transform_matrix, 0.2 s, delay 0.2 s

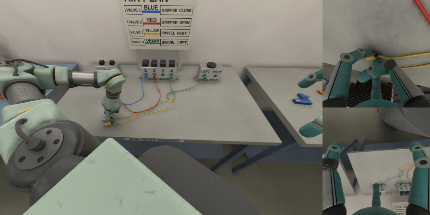R 363 -120 385, 0 0 -100, 0 100 0, 142, tips 0 -82 147, 71 41 147, -71 41 147. L 232 498 16, -29 18 -94, 81 -48 -34, 28, tips 0 -28 102, 16 -10 146, -17 -9 147. Base. Head 36 49. Camera 87 48 541, 52 39 -76, 59 -80 0
right matrix: -1.000 0.003 -0.003 0.363 0.003 1.000 0.000 -0.120 0.003 0.000 -1.000 0.385; gripper: 0.142; thumb: 0.000 -0.082 0.147; index: 0.071 0.041 0.147; middle: -0.071 0.041 0.147
left matrix: 0.512 0.807 -0.295 0.232 0.859 -0.481 0.175 0.498 0.000 -0.343 -0.939 0.016; gripper: 0.028; thumb: 0.000 -0.028 0.102; index: 0.016 -0.010 0.146; middle: -0.017 -0.009 0.147
base: 0.000 0.000 0.000
head: 0.637 0.860

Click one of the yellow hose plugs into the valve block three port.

right matrix: -1.000 0.003 -0.002 0.363 0.003 1.000 0.000 -0.120 0.002 0.000 -1.000 0.385
left matrix: 0.512 0.807 -0.293 0.232 0.859 -0.482 0.175 0.498 0.000 -0.342 -0.940 0.015; gripper: 0.014; index: 0.004 -0.002 0.142; middle: -0.005 -0.003 0.143
